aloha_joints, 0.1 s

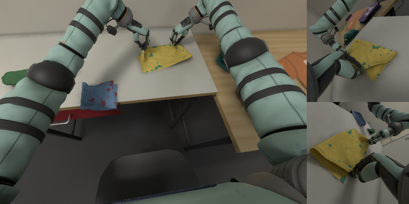R joints 88 33 -24 25 121 -115 -59, 686 -208 867, 13 5 -99, -17 98 2, 0, tips 13 38 102, 19 46 105, 4 45 104. L joints 87 16 -29 51 107 -101 -17, 632 -33 895, 0 -2 -100, -4 100 -2, 0, tips 14 -41 102, 18 -48 106, 2 -39 102. Torso joints 154. Base. Head -8 50. Camera 194 -12 1243, 43 -9 -90, -13 -99 3
[1.515, 0.285, -0.506, 0.891, 1.862, -1.761, -0.296, 0.00, 0.014, -0.041, 0.102, 0.018, -0.048, 0.106, 0.002, -0.039, 0.102, 1.527, 0.572, -0.414, 0.442, 2.120, -2.013, -1.023, 0.00, 0.013, 0.038, 0.102, 0.019, 0.046, 0.105, 0.004, 0.045, 0.104, 0.154, 0.000, 0.000, 0.000, -0.139, 0.872]

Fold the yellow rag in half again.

[1.513, 0.285, -0.506, 0.894, 1.862, -1.760, -0.295, 0.00, 0.018, -0.066, 0.086, 0.016, -0.023, 0.093, 0.004, -0.034, 0.099, 1.519, 0.588, -0.408, 0.492, 2.137, -2.035, -0.976, 0.00, 0.017, 0.064, 0.087, 0.016, 0.026, 0.094, 0.004, 0.036, 0.099, 0.155, 0.000, 0.000, 0.000, -0.139, 0.872]
